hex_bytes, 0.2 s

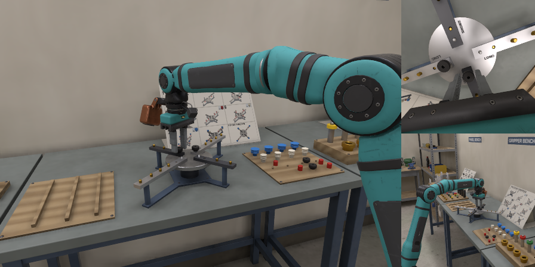R -80 319 854, 0 100 0, -63 0 -78, 33. Camera 412, -1 30 95, 100 2 0

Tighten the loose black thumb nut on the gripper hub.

7FF7FB8097FE7F02CAB2C
